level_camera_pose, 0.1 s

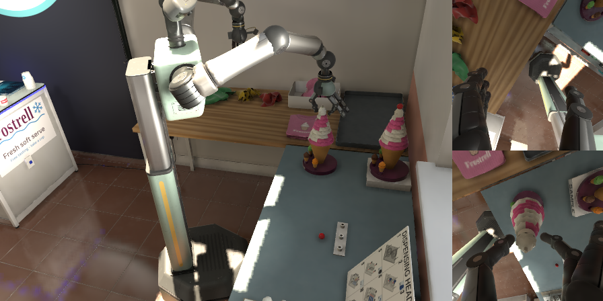R 354 820 1493, -1 100 1, 83 1 -55, 43, tips 0 -31 145, 23 103 129, 0 29 146, -23 102 129. L 10 658 1818, 0 100 0, 13 0 -99, 126, tips 0 76 145, 23 -74 147, 0 -74 147, -23 -74 147. Base. Camera 1902, -5 55 83, 100 10 0
R589705623499600501583501445043t500500500i500500500m500500500r500500500 L502665704500600500513500401126t500500500i500500500m500500500r500500500 B500500500

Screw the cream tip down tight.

R588705623500600501597501476043
